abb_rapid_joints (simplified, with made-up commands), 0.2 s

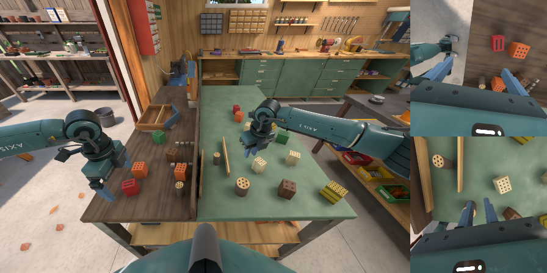R joints 80 40 -87 93 -102 82 33, 519 -182 159, 12 2 -99, 35 -94 2, 24. L joints 93 67 -99 122 -92 84 -35, 377 272 188, 0 0 -100, 100 -1 0, 110. Torso joints 468. Base. Head 0 40. Camera 114 0 586, 77 0 -64, 0 -100 0
T_ROB_R: MoveAbsJ [80.4,40.1,-86.9,92.9,-102.2,82.1,32.8], v10, fine, tool0;
T_ROB_R: g_MoveTo 24.3;
T_ROB_L: MoveAbsJ [93.2,66.8,-99.1,122.1,-92.2,84.0,-35.1], v10, fine, tool0;
T_ROB_L: g_MoveTo 110.0;
Set_torso [468.2];
Set_base [0.0,0.0,0.0];
Set_head [0.1,39.9];

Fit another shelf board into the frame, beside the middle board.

T_ROB_R: MoveAbsJ [80.6,31.1,-88.0,80.8,-104.2,79.0,38.4], v300, fine, tool0;
T_ROB_R: g_MoveTo 24.9;
Set_base [-0.1,0.1,0.0];
